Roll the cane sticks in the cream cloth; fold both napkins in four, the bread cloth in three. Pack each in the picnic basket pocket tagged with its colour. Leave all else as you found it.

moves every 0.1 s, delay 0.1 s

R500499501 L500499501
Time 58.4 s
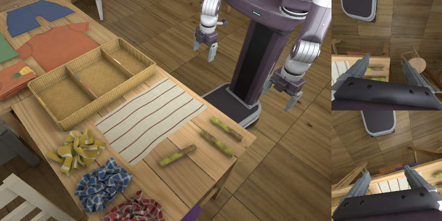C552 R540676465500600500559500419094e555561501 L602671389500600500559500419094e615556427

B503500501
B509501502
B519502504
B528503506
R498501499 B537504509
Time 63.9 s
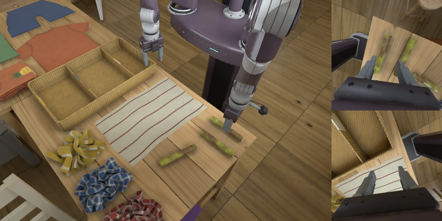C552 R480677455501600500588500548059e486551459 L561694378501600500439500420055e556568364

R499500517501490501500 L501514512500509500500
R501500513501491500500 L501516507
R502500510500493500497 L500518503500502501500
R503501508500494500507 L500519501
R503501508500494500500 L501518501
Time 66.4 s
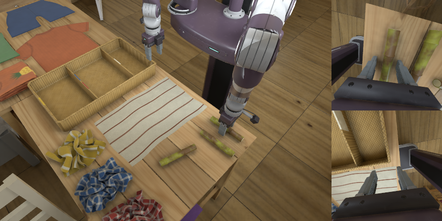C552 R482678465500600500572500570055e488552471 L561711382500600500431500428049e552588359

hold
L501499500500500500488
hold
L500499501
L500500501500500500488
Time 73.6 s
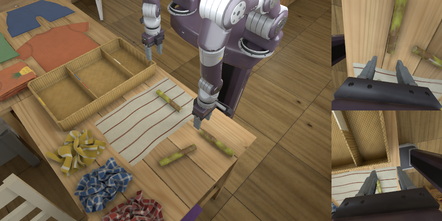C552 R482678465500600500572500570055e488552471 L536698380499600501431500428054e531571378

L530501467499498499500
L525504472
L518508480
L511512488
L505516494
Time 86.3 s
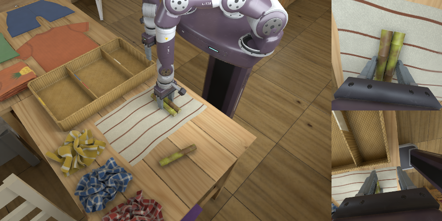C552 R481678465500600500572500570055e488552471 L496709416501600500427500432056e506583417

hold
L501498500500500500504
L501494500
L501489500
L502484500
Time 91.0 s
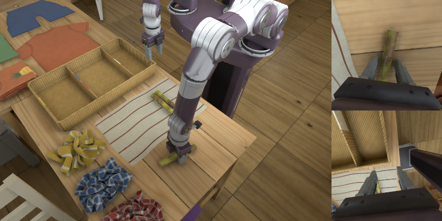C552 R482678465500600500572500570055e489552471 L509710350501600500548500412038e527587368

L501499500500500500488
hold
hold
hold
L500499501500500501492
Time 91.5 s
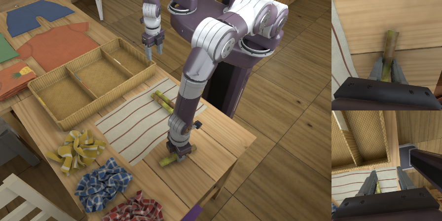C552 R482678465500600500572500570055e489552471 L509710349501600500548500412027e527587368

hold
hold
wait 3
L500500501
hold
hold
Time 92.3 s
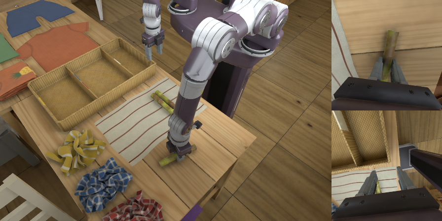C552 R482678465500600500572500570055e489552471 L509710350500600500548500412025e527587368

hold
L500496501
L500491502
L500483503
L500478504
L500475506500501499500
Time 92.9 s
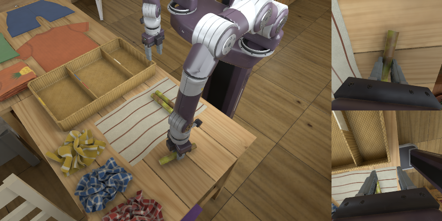C552 R482678465500600500572500570055e489552471 L509706350500600500548500412025e527584369

L500475510500504499500
L498480515500507500500
L497486519500510500500
L497492523500513500500
L496496527501516500500
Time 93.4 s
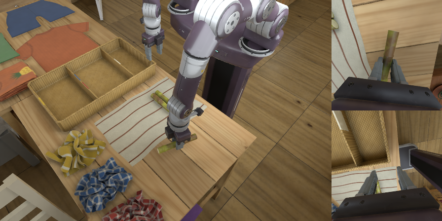C552 R482678465500600500572500569055e489552471 L508695356500600500539499408025e527573375

L496498528501517500500
L495498528500517500500
L496498528500516500500
L496498528500516500500
L496498529501516500500
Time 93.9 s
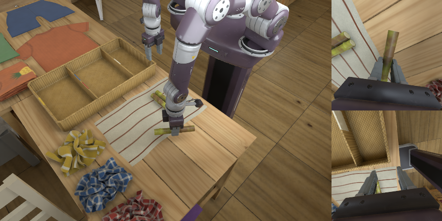C552 R482678465500600500572500570055e489552471 L505694371500600499510499400025e522570383

L496498529501516500500
L496498528501517500500
L496499528500517500500
L496499529500516500500
L496498528501516500500
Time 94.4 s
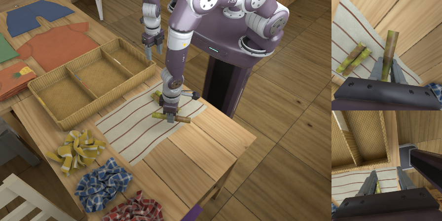C552 R482678465500600500572500570055e489552471 L502694386501600500479500402025e518569394

L496498528501516500500
L496498528500516500500
L496497528500517501500
L496497528501517501500
L496498528501516500500
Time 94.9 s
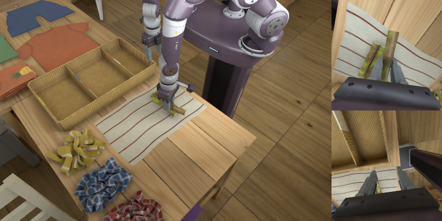C552 R481678465500600500572500570055e489552471 L499693401501600499450500413025e514568405

L497499527500515500500
L497503524500513500500
L497507520501511500500
L498512514501508500500
L499515509500504501500
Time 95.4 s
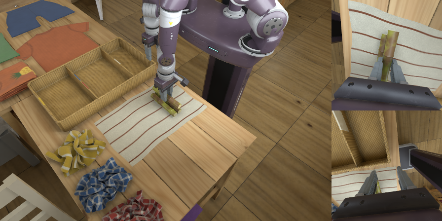C552 R482678465500600500572500570055e489552471 L497695414501600500429500429025e512569416

L500515505
L500512502500500500500
L500509501
L501506501
L501503500
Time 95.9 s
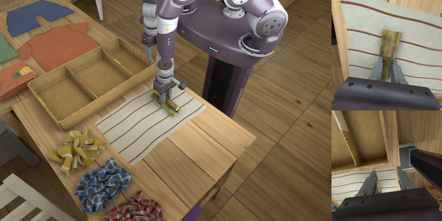C552 R481678465500600500572500570055e489552471 L496702417501600500427501432025e509576418

L501501500
L501500500
hold
hold
hold
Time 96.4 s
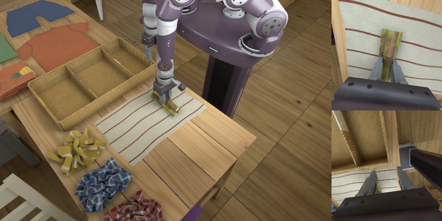C552 R481678465500600500572500570055e488552471 L496703417501600500427500432025e508577418

hold
L502499499
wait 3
L501499500500500500505
hold
L501499500500500500508
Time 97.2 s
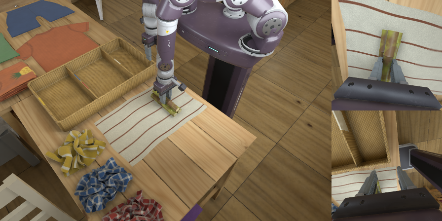C552 R481678465500600500572500570055e488552471 L496703417501600500427500432025e508577418

hold
L501499500500500501515
hold
L501499500500500500491
hold
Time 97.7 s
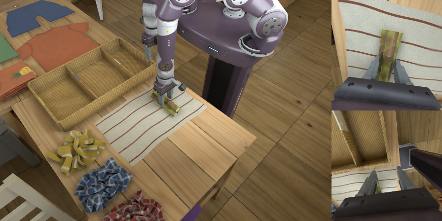C552 R481678465500600500572500570055e488552471 L496703417500600500427500432041e508577417

hold
hold
L502499500500500500503
L502496500
L502492500
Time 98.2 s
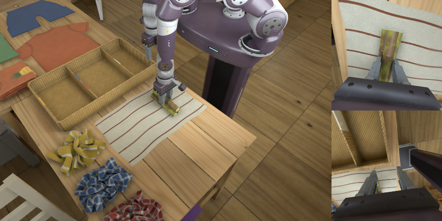C552 R481678465500600500572500570055e488552471 L496703417501600500427500432035e508577417

L502488500
R503501499500500500503 L505485500
R506503497 L510484500
R509506495500500500490 L519487500
R513510493 L527493501e503490499
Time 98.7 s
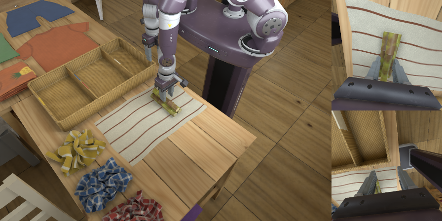C552 R482679465501600500572500569058e489553470 L498697417500600500427500432035e511571418

R517513490500500501494 L535498501500499500503e501496499
R519515488 L541503502
R521517488499499500495 L545505502500499500497
R522518488 L545505503
R520518489499500499496 L540506503
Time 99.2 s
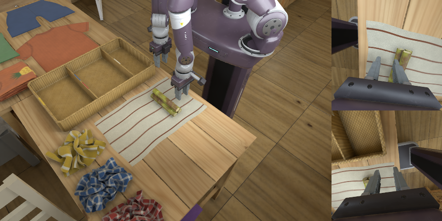C552 R491687459499600500572500570037e497561467 L516696418500600500428500431033e512569417

R516516491 L532506502500499500500
R513515493 L526507502
R509517495e500516481 L519509501
R507519497 L513510501
R503519499 L508511500
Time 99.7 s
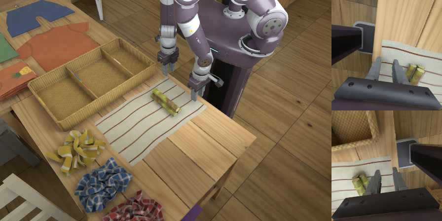C552 R499696455501600500572500570033e502570461 L532700419500600500428500430033e511577417

R503518500500499500503e494518478 L504512500
R503516500 L503511501
R502514499499500501496e495515482 L502508500
R501509499e496511485 L502505500
R502506500e497507491 L502503500e498503499
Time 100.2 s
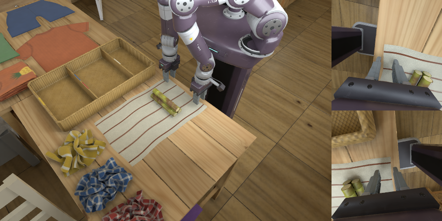C552 R500706454500600500571500570032e499579451 L535706419500600500428500430033e510584417

L501502501
R501500501500500500500
hold
hold
hold
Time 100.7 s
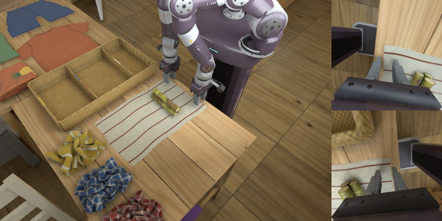C552 R500707454500600500571500570032e499581449 L535708419500600500428500430033e509586417

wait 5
R500502499 L499502500
R500504499e497505493 L499504500
R501506500 L499506500
R501506500 L500507499
R500505500e497507493 L500506499
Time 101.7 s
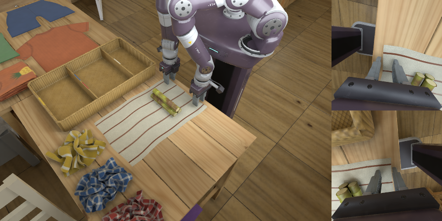C552 R500710454500600500571500570032e498583447 L534710419500600500428500430033e509587417

R500504500e496505492 L500503500
Re497504493 L501502501
R501502500
L501502500
hold
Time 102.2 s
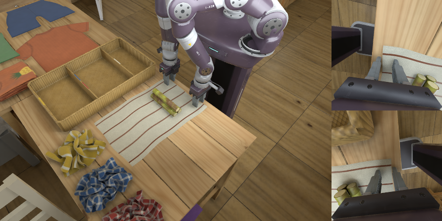C552 R500711454499600500571501570032e497585444 L534711419500600500428500430033e508589417

hold
hold
R500502500
hold
hold
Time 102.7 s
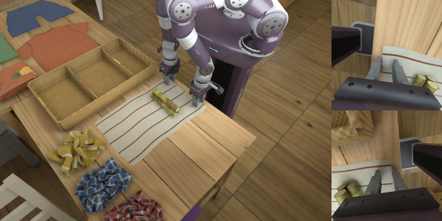C552 R500711454499600499571501570032e497585444 L534711419500600500428499430033e508589417

R500500499500500500500 L500500500500500500500
hold
R500500500500500500500
hold
hold
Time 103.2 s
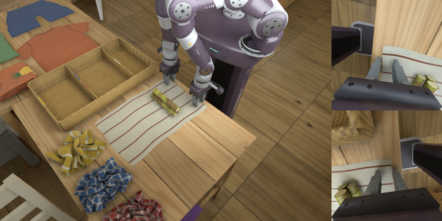C552 R500711454499600499571501570032e497585444 L534711419499600499428499430033e508589417

hold
hold
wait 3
R501500500500500500497 L501500500500500500497
R500500500 L500500500
R500500500
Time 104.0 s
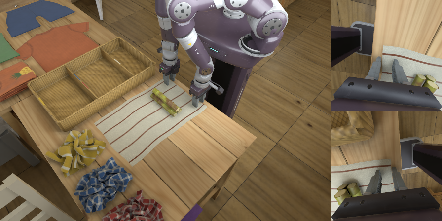C552 R500711454499600499571501570029e497585444 L534711419499600500428499430032e508589417

L500500500
R500500500500500500497 L500500500500500500496
L500500499
R500500499500500500496 L500500499500500500497
R499500499 L499500499
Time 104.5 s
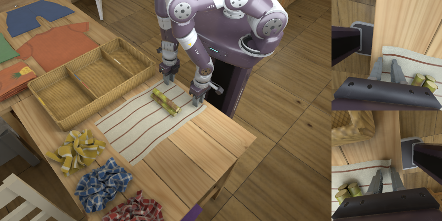C552 R500711454499600499571501570026e497585444 L534711419500600499428499430026e508589416

R499500499500500500497 L499500499500500500496
R499500499 L499500499
R499500499500500500496 L499500499500500500497
R499500499 L499500499
R500500499500500500497 L499500499500500500496
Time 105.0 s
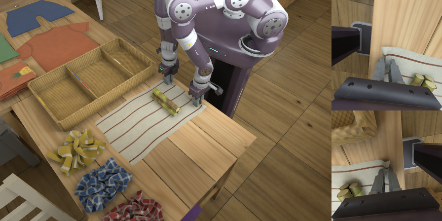C552 R499711453499600499571501570015e496585444 L533711418500600500428499430016e508589416

R500500499
R499500499500500500497 L500500499500500500497
R499500499 L499500499
R500500499500500500497 L499500499500500500497
R500500499 L499500499
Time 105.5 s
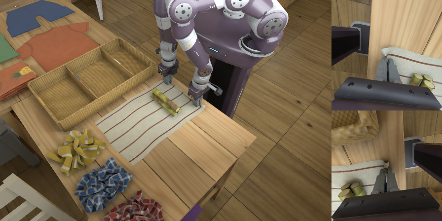C552 R498711452499600499571501570009e495585444 L533711417500600500428500430008e508589415

R499500499 L500500499
R499500499 L500500499
R499500499 L499500499
R500500499500500500490
R500500500
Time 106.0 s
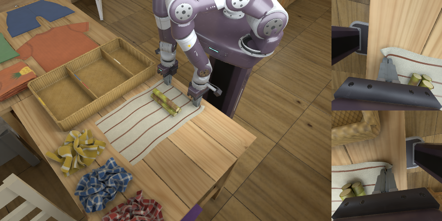C552 R498711452500600499571501570005e495584444 L532711417500600500428500430002e508588414

L501500500
hold
hold
R500500500 L500500499
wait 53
R500498500 L500498500
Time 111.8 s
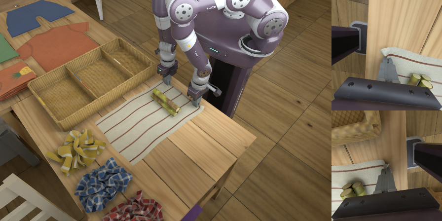C552 R498711451500600499571501570002e495584444 L532711416500600500428500430002e509588413

R500496499 L500496499
R499493499 L499493498
R498490498 L498490498
R497487497 L497487497
R497486497 L497486497
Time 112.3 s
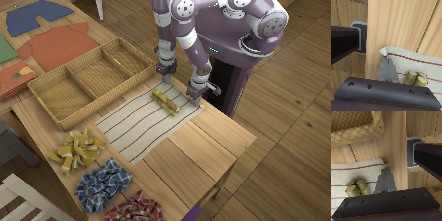C552 R497707451500600499571501570002e495582445 L531708416500600500428500430002e509585412

R497486497 L496486496
R496485496501501500500 L497486496
R496486495 L496486495
R495487495502500499500 L495486495500500499500
R494488495503500499500 L494488494500500497500
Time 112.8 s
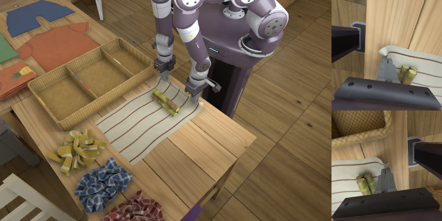C552 R494700448500600500572500570002e494574447 L528700413500600500428500430002e512576410

R493488493503500499500 L494489494501500496500
R493490493504500498500e493491493 L493490493501500496500e504492496
R493491493505500497500 L493490492501500496500
R492493492505500497500 L493491492502500495500
R492493492505500497500 L492492492502500494500
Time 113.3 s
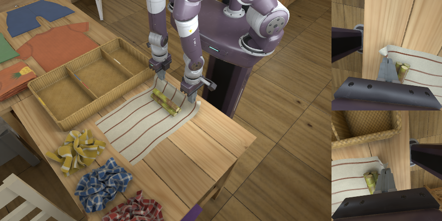C552 R490694444504600507572492569002e491568446 L524695409507600502429506430002e515568407

R492494492505499498500 L492494492501500494500
R492496492505499497500 L491496492501500495500
R491498492505500497500 L491498493502500495500
R490499491505500497500e487503485 L489499492503501494500e500501496
R491500491506500497500 L490500491503501494500
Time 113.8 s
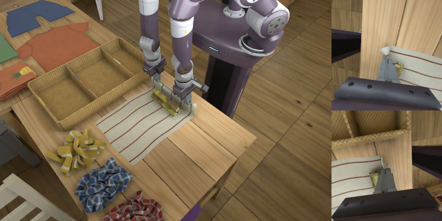C552 R485692439509598516571482569002e488568443 L519692404517598506430516431002e515566403

R491502491506500496500 L491502490502500494500
R491503491505499496500 L492503491502500494500
R492505492505499496500 L492504493503501494500
R492506493506500496500 L492506493503501494500
R493507493506500496500 L493507493503501494500
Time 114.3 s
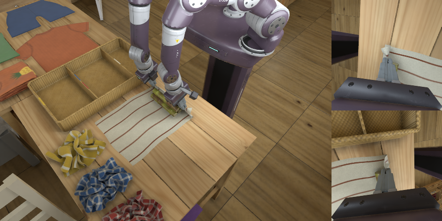C552 R480694434516595527568469567002e482573437 L514694400529595511431528433002e514571399

R494507494505500497500 L494507494503501495500
R495506496504500497500 L495506495502500496500
R497504497 L498504497501500498500
R499503498501499499500 L499503499501500499500
hold
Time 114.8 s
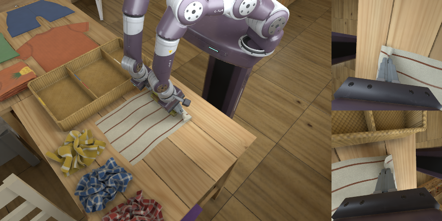C552 R477698432522592534566461564002e478580433 L511698397536592515433536435002e511578396

R500500500500500500500
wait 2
R501499501
L501500500
R500500500 L500501499
R499502499 L500502499501500500500
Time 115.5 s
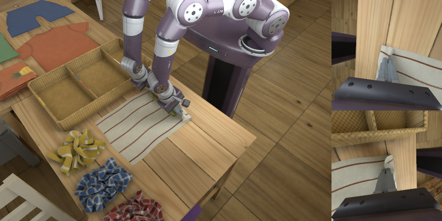C552 R477698431522591534566460564002e478581433 L511698396536592515433537435002e511579396

R498504499 L499504498500500499500
R497504498 L498505497
R497505497500500500500 L498505497
R497505498 L498505498500501500500
R498504499 L499504498
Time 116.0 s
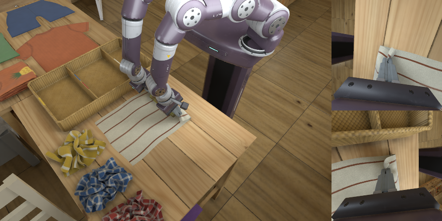C552 R476700430522591534566460564002e477583432 L510700395537592516434537435002e510582395

R498503500500500500500 L499503499500500499500
hold
L501501500500500500500
hold
hold
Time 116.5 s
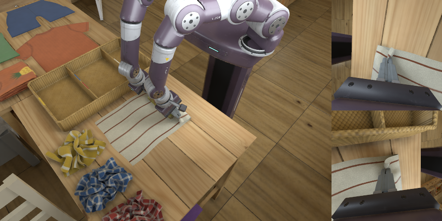C552 R475702430523591535566460564002e476585432 L509702394538591516434538436002e510584394

hold
R501500500500500500515 L501499500500500500505
R501499500500500500513 L501499500499500500513
hold
R500499500500500501507 L500499501500500500507
L499500500500500501500
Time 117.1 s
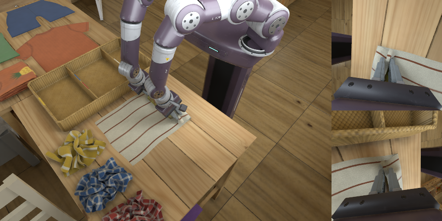C552 R475702429523591534566460564015e476585432 L509702394537591515434538436015e510584394

R498499498499500501500 L498500498499500502500
R495500495497500502500 L496500495499500503500
R493500493496500503503 L494500494499499504503
R493500493495500503500 L493500493498499505500
R493499493495501503500 L492499492498499505500
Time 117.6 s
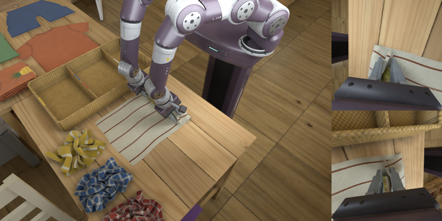C552 R473702427520593531567464565025e476585432 L507702393534593515433535435025e510584393

R491497492494501504500 L491497491498499506500
R487494489493501505504 L488494488497499508504
R483488486491501506500 L484489485495499510500
R479484483489500507500 L481484483494499512500
R477482482488500508500 L480481481494500513500
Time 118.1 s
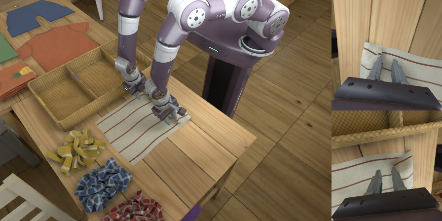C552 R466700422513597519570477568029e475581435 L501700386521597510430522432029e513579392

R478482483489500508503 L481481481495500512503
R482485486491500507500 L484485484495500510500
R487489490493500505500 L488490489496500507500
R493493495496500503500 L494494494498500504500
hold
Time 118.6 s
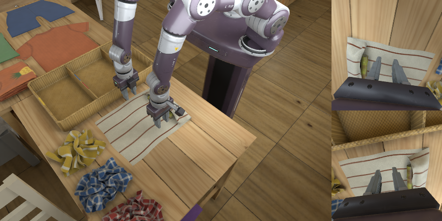C552 R456692413501600501571498570032e475573439 L492692377502600501428502431032e517571390

R501499500
L500499501
hold
hold
R499500500 L501500505500500500504
